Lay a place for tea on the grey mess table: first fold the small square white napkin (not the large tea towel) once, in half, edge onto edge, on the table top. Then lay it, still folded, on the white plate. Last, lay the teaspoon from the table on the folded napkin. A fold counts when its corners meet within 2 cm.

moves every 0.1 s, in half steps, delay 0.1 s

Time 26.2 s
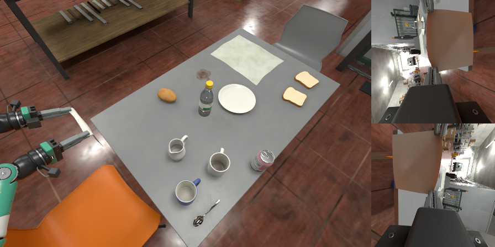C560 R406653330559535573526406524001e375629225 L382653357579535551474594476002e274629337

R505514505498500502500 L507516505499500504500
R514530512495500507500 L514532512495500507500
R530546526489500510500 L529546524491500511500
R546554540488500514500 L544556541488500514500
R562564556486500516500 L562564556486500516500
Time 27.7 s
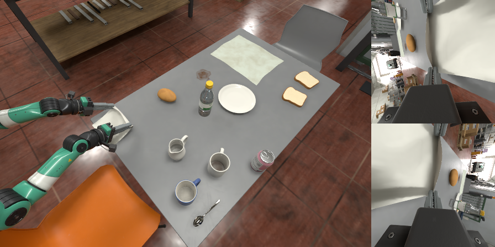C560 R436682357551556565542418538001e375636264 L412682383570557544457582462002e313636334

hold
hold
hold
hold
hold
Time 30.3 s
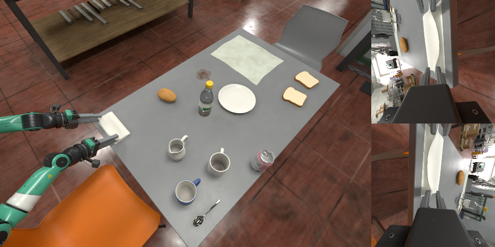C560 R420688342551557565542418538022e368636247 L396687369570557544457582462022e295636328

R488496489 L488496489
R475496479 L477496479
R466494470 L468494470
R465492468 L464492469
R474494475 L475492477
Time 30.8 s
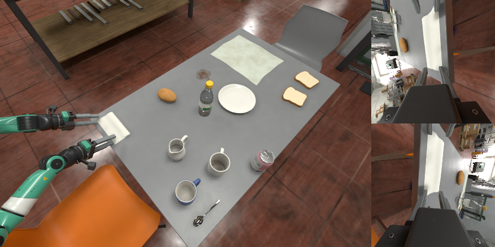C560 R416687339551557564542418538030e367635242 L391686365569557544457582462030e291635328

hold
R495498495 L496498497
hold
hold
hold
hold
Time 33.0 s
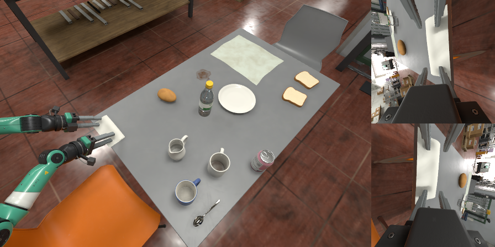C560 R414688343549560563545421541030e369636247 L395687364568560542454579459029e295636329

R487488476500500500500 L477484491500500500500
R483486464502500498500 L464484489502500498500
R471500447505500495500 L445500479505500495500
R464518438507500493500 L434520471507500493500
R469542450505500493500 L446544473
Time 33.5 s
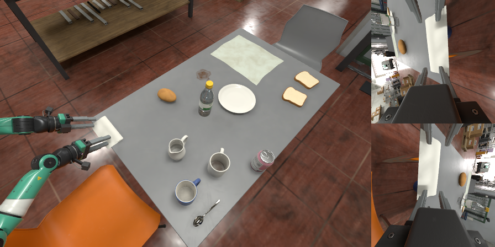C560 R410686336550559563545420540030e368634238 L388686361568559543455580460030e286634329

R480556470 L467556482
R492548489 L489548493
L498530498
hold
hold
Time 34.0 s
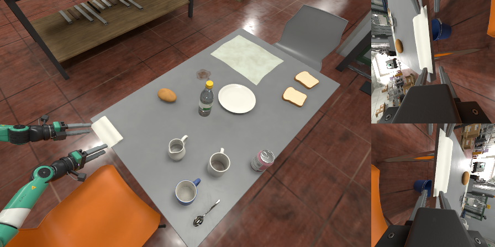C560 R407694331551557564543418538030e369634236 L383694358570557544457582462030e284634330

hold
hold
R513506510 L512504511
R527510519 L525508521
R534508526 L532506528
R532500526 L532500528
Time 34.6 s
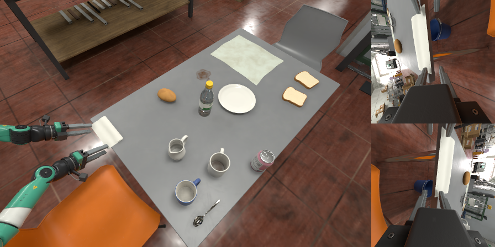C560 R408695332551557564543418539030e369634238 L384695359569557544457582462030e286634330

R523486519 L521488519
R512474511 L512476511
R507468505 L507468505
R502470502 L502468502
R500478502
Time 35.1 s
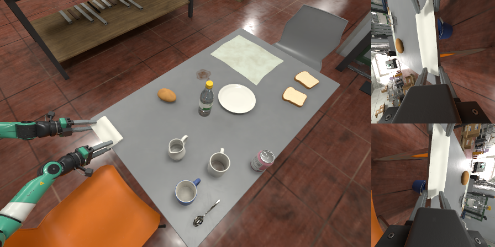C560 R413693336551557564543418539030e368635241 L389692363570557544457582462030e289635328

hold
R500494500
L500498500
hold
hold
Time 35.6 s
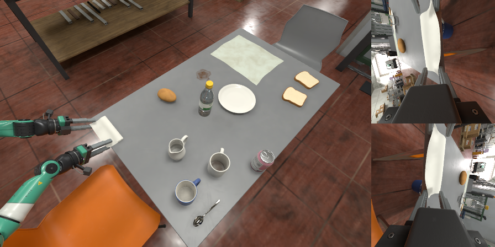C560 R413690336551557564543418539030e367634240 L389689363569557544457582462030e288634328

R500500500500500500470 L500500500500500500470
hold
hold
hold
hold
hold
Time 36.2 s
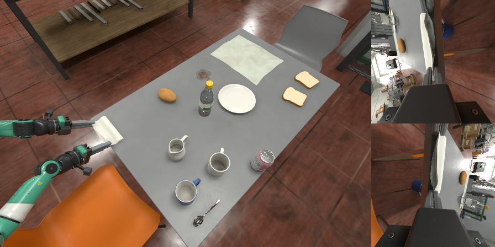C560 R413690336551557564543418539002e367634240 L389689363569557544457582462002e288634328

L500500500
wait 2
R502472502 L502472502
R504442503 L504440503
R509408507503500496500 L509408507503500496500
R512394511507500493500 L512394511505500493500
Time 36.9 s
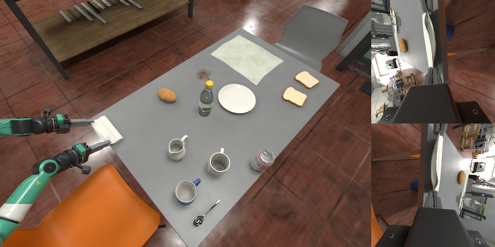C560 R413683336551557564543418538002e367634239 L389683363570557544457582462002e287634328

R509416509 L509416509505500493500
hold
R504478503 L503480504
L502494502502500498500
hold
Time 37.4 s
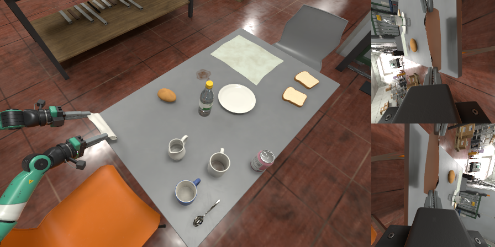C560 R415673337553554566540416536002e367634238 L390672364571554545459584464002e286634328

hold
hold
hold
hold
hold
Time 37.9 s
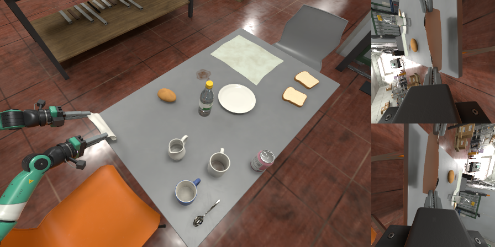C560 R415672337553553566540416536002e367634238 L390672364571553545460584464002e286634328

hold
hold
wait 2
R509458507502500498500 L509456507502500498500
R520416513505500493500 L520414513505500495500
R533380522510498487500 L533380522511498488500
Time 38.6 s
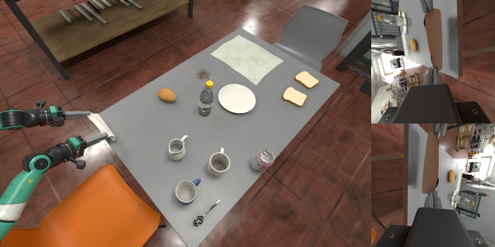C560 R415672337553553566540416536002e367634238 L391671365572553545460584464002e286634328

R544370528518498481500 L544370528518498481500
R555370535519498477500 L553370535521498477500
R564374542521500477500 L560374540521498477500
R573380547519500479500 L571380547519498477500
R582388554517500480500 L578388552517498480500
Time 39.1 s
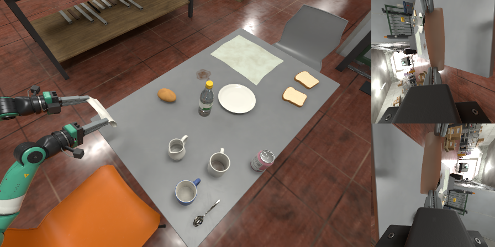C560 R425646344558539572529408527002e367636246 L400645371577539551471592474002e296636329

R591398559518498481500 L586398557516498482500
R597408564516498484500 L593408562516498484500
R604418567512498486500 L600420567513498488500
R608428570509498491500 L606430571509498491500
R612438572 L609438572505496495500
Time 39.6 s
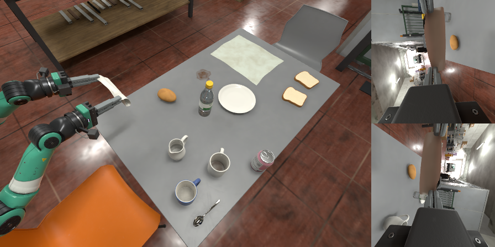C560 R442627356560525576519403517002e377636264 L418627382579525555481597483002e317635334

R615446575502498498500 L613446574
R617454577496496503500 L613452576498496502500
R619458577493496507500 L615460575493498505500
R619464579491496509500 L617464577491498509500
R619470579489498512500 L619470577489498512500
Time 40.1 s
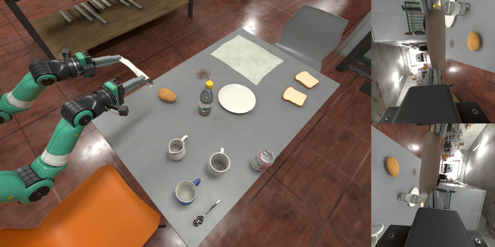C560 R463618370559525577518403517002e391629280 L437618395578524557482597483002e337628341

R620476581487498512500 L619476577488498514500
R615480575486498514500 L613482574486498514500
R584488555 L582488554487498510500
R548494530
L515500510
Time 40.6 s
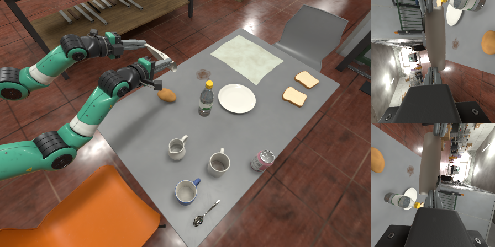C560 R485613385555534576524406525002e411611296 L460612410575534556475594476002e359608353

hold
R500502502
hold
hold
hold
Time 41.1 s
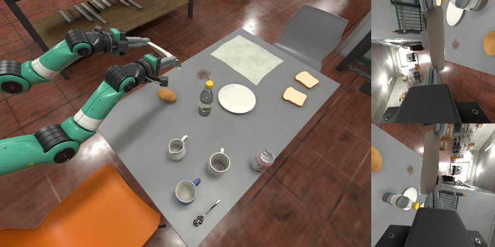C560 R488613386555536575526407526002e413608298 L462612412575536556474593474002e361605354

B504501498
B512503493
B523505486
B534506479
B544507473
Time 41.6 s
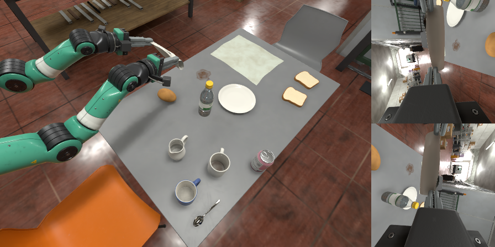C560 R491613387556536574526407526002e416608300 L466613413576537554474593474002e365605357

B552509468
B558510464
B564511461
B568511458
B570511457
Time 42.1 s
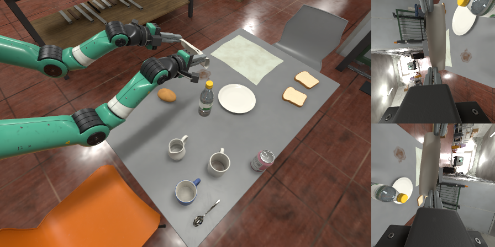C560 R519613389565536567529407522002e433608312 L497613418582536545471593477002e390605375

B570511457
B569511458
B566511460
B561510463
B554509466
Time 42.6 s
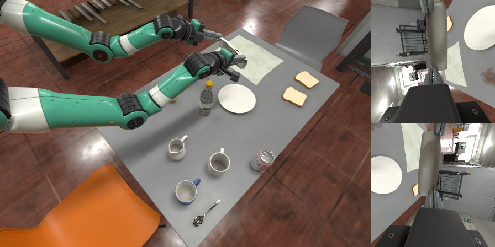C560 R556613388574536557532407518002e459608325 L538612420587536532468593482002e426605393

B546508471
B537507477
B528506483
B515503489
hold
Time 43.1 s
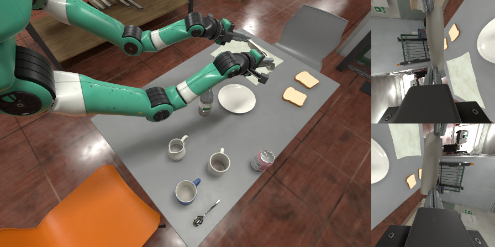C560 R579613384579536549533407514002e476608331 L565612418590536524466593485002e450605402

hold
hold
hold
hold
hold
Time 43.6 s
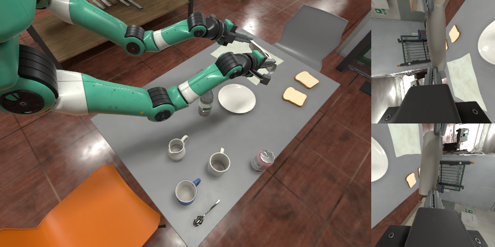C560 R580613383580536549534407514002e477608331 L566612417590536523466593485002e451605402

hold
R500506500e500506500 L500506500e500506500
R500518500e500518500 L500518500e500518500
R500534500e500534500 L500534500e500534500
R500550500e500548500 L500550500e500548500
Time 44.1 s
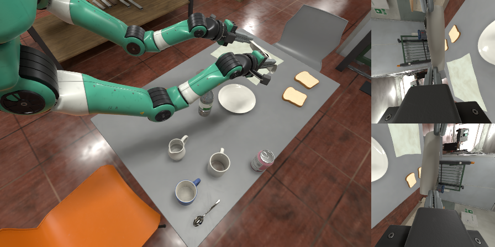C560 R580614383580536549534407514002e477609331 L566613417590536523466593485002e451606402

R500564500e498558498 L500564500e498558500
R500568500e498562498 L500568500e498562500
R500570500e498562498 L500570500e498562500
R500564500e498560500 L500564500e498560500
R500556500e500558500 L500558500e500558500
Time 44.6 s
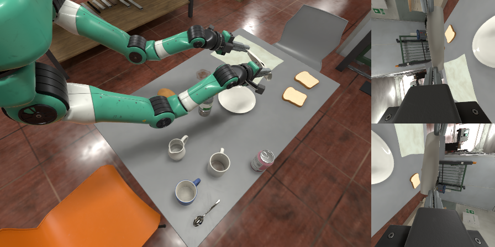C560 R580627383579536549534407514002e477622330 L566626417590536523466593485002e451618402

R500558500e500558500 L500558500e500558500
R500556500e500558500 L500558500e500558500
R500556500e500558500 L500556500e500558500
R500556500e500558500 L500556500e500558500
R500556500e500558500 L500556500e500558500
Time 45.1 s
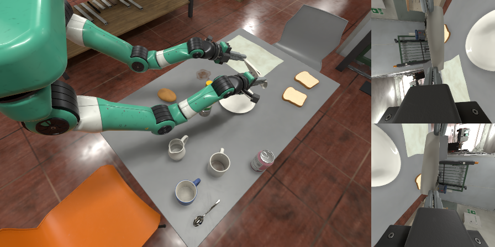C560 R580637383580536549534407514002e477631330 L566636417590536523466593485002e451627402

R500558500e500558500 L500558500e500558500
R500554500e502556500 L500554500e500556500
R500542500e502552502 L500544500e502552500
R500526500e502536502 Le502536500
hold
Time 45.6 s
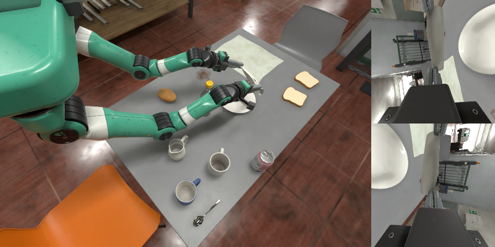C560 R580647383580536549534407514002e477642330 L566647417590536523466593485002e451639402

hold
L500502500
hold
hold
R505534507500500502500 L503534506
R510564513498500502500 L508564513500498502500
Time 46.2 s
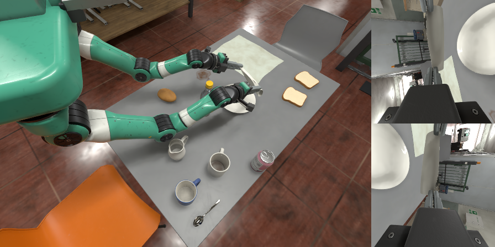C560 R580649383580536549534407514002e477644331 L566648417590536523466593485002e451641402

R513592520499498504500 L511592519499498504500
R513600520499498504500 L511602521
R513604522499498504500 L511604523499498504500
R513602519497498506500 L509602521499498506500
R499586510494500513500 L497586510496500513500
